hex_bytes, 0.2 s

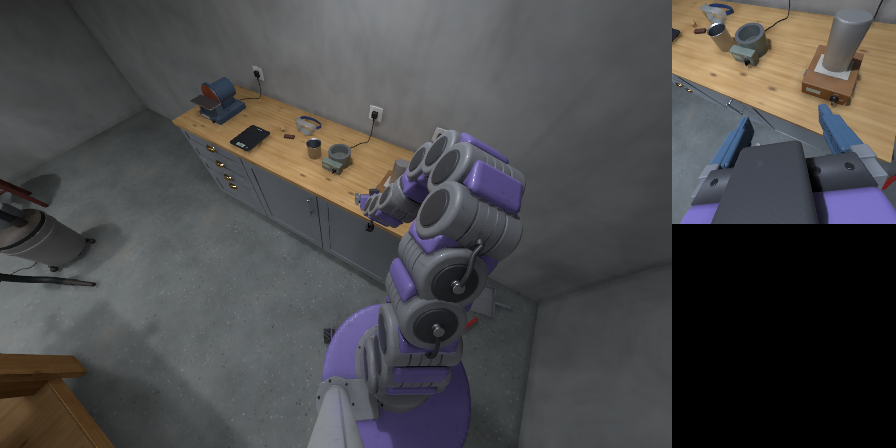R 133 702 564, 1 64 77, 100 -1 0, 94. Base. Head -4 58. Camera 1852, 0 85 53, 100 0 0

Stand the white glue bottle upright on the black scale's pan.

8008088028008008000008A89918E6800800
